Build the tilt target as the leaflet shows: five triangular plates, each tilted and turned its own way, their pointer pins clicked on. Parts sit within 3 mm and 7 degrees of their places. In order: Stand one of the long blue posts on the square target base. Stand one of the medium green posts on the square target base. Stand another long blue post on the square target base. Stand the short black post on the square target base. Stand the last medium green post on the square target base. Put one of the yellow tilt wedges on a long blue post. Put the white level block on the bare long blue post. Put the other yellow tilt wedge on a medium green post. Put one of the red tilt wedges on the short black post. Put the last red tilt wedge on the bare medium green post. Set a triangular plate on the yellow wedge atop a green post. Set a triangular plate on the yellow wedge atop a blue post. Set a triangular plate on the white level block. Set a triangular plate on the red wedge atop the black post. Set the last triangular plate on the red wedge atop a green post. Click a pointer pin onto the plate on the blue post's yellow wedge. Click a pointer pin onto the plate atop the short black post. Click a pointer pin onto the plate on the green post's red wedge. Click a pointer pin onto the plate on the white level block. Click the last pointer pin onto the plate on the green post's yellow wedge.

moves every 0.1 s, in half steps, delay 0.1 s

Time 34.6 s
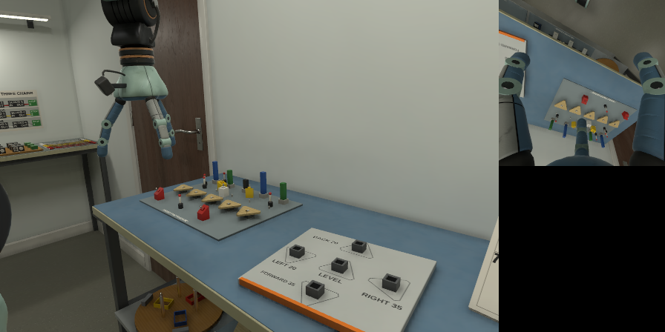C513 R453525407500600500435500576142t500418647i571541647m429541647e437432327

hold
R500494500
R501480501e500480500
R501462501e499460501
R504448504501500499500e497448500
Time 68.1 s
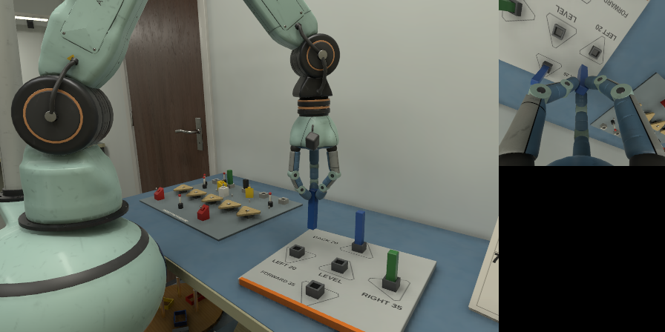C513 R534551403500600501426500567011t500487648i512506648m488506648e473425397

R539518423497498500500
R528524449
R515528473499500499500
R506520489
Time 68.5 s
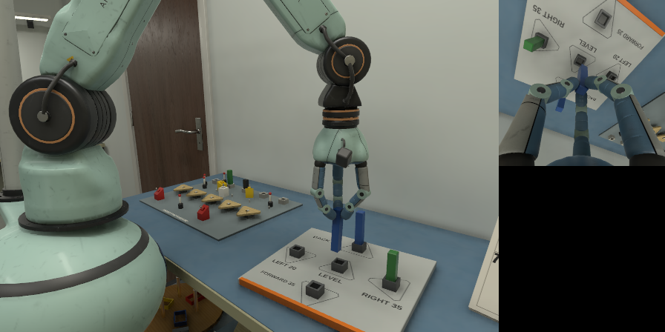C513 R541555389500600500425500566011t500487648i512506648m488506648e480429390

hold
hold
hold
R500502500497500497500
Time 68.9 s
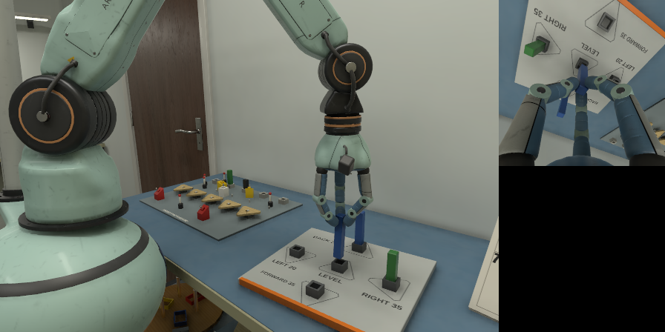C513 R541557388501600500425500566011t500487648i512506648m488506648e482430390

R501504501496498496500
R500506500
R499506499497498500500
R499510499
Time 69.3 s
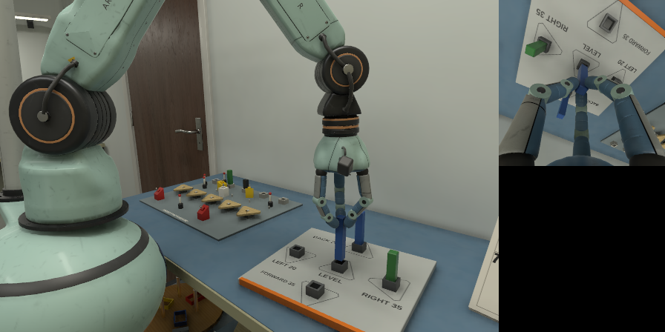C513 R541558388502600498425503566011t500487648i512506648m488506648e482430390

R499514501
R500518500
R503520500
R503522500t500499498i496500498m503501499
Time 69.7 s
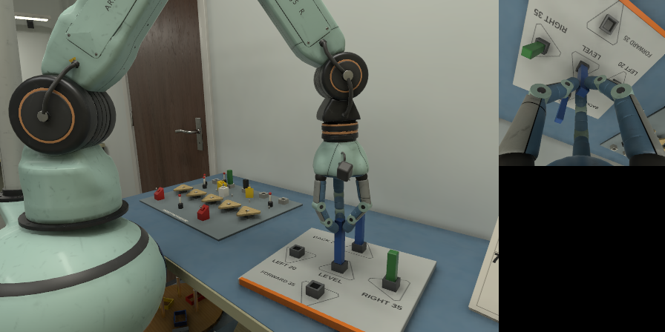C513 R541561388502600497424503565010t500488647i512505647m488505647e484431391

R500516500t500497499i494501498m505503499
R499510501t500495499i492502496m507504498
Rt500499500i490502495m510504497
Rt500501501i488501495m513502496
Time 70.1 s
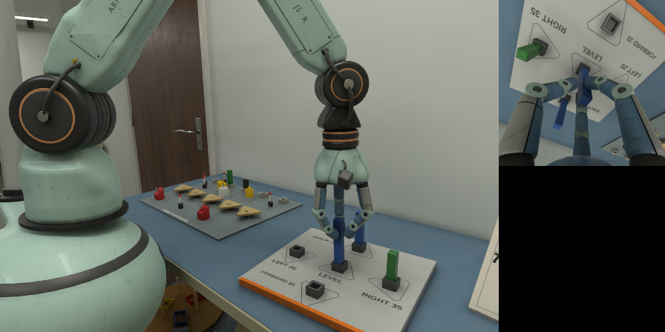C513 R541563388502600497424503565014t500485646i512507647m487508648e486433391

Ri487499495m515499495
hold
R499498499
R499494499
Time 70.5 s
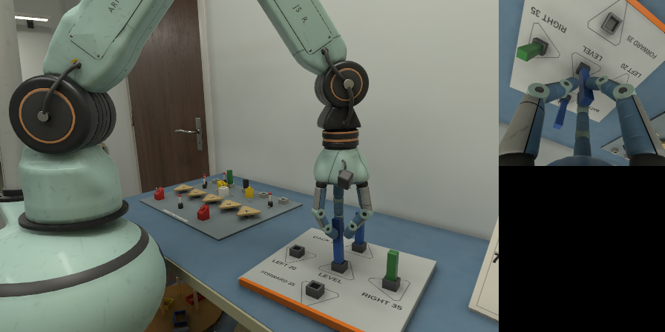C513 R541563388502600497424503565013t500486647i513508647m488509648e486433391

R503494497504502501500
R506494497510504504500
R504496496508502503500
hold
